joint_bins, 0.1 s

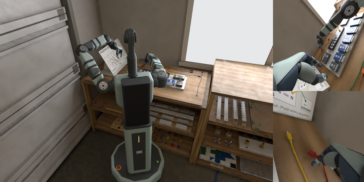R joints 96 6 15 26 7 -32 -6, 756 -214 31, 2 17 -99, 99 -11 0, 0, tips 7 50 100, 17 25 97, 5 41 58, -8 36 47. L joints 147 31 64 100 49 -30 -50, 481 66 308, 0 0 -100, -71 70 0, 13, tips 13 -21 104, 13 -57 105, 5 -37 62, -9 -34 55. Torso joints 645. Base. Camera -1030 117 996, 81 -10 -58, -15 -99 -3

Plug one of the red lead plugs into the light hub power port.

128 128 128 128 128 128 128 1 128 128 128 128 128 128 128 128 128 128 128 128 128 128 128 128 128 128 128 42 128 128 128 128 128 128 128 128 128 128 128 128 128 128 128 128
